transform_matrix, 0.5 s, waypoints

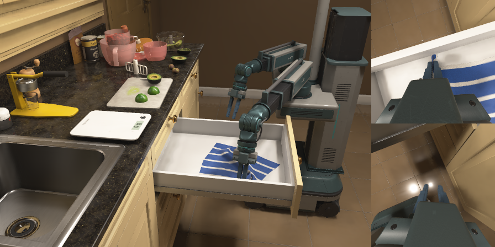R 369 262 648, 20 38 -90, 88 -47 0, 25. L 295 825 644, 8 39 -92, 98 -20 0, 4. Camera 289 1776 1420, 18 -86 -48, -98 -19 -3
right matrix: 0.430 0.880 0.201 0.369 0.796 -0.475 0.376 0.262 0.426 -0.001 -0.905 0.648; gripper: 0.025
left matrix: 0.185 0.979 0.082 0.295 0.899 -0.202 0.389 0.825 0.398 0.002 -0.918 0.644; gripper: 0.004

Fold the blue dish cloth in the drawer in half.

right matrix: 0.430 0.880 0.201 0.369 0.796 -0.475 0.375 0.262 0.426 -0.001 -0.905 0.648
left matrix: 0.167 0.980 0.106 0.292 0.821 -0.198 0.536 0.822 0.547 -0.002 -0.837 0.662
